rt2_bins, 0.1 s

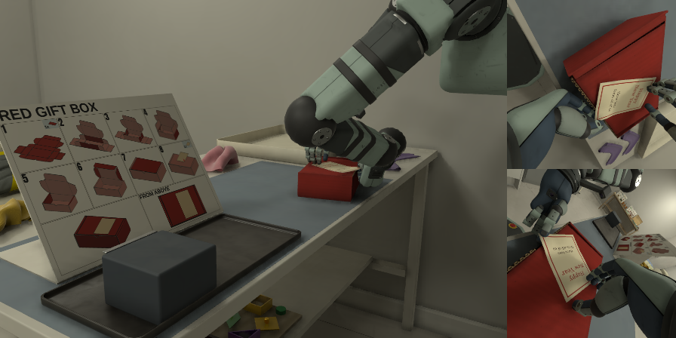R 479 -44 857, 1 2 -100, -20 98 1, 40, tips 13 13 105, 17 64 105, 4 66 105, -11 66 102. L 363 -53 848, 70 -71 0, 0 0 100, 0, tips 13 -32 104, 14 -48 105, 5 -37 62, -8 -34 56. Base. Camera -220 1002 1123, 66 -72 -23, -74 -67 1

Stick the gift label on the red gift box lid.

0 128 128 128 128 128 128 109 128 128 128 129 128 128 128 128 128 128 128 128 128 128 128 128 128 128 255 128 127 128 128 130 128 128 128 128 128 128 128 128 128 128
